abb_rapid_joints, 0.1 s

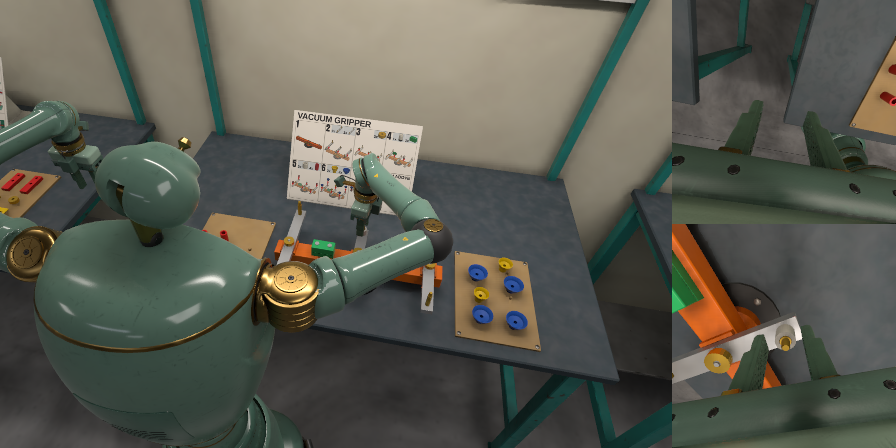R joints 95 57 -95 96 -123 101 108, 498 -333 120, 0 0 -100, 98 -18 0, 37. L joints 128 79 -109 115 142 -121 76, 391 402 242, 0 0 -100, -1 -100 0, 45. Torso joints 338. Base. Camera -360 -377 1019, 69 10 -72, 17 -99 3
T_ROB_R: MoveAbsJ [95.1,57.4,-94.7,95.9,-123.0,101.1,107.9], vmax, fine, tool0;
T_ROB_R: g_MoveTo 36.7;
T_ROB_L: MoveAbsJ [128.3,79.2,-109.1,114.7,141.9,-121.5,76.3], vmax, fine, tool0;
T_ROB_L: g_MoveTo 44.7;
Set_torso [337.9];
Set_base [0.0,0.0,0.0];

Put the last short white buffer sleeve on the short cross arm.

T_ROB_R: MoveAbsJ [97.8,55.9,-94.2,98.9,-123.0,104.7,108.6], vmax, fine, tool0;
T_ROB_L: MoveAbsJ [128.3,79.2,-109.1,114.6,141.8,-121.4,76.1], vmax, fine, tool0;
Set_base [-0.1,0.0,0.0];
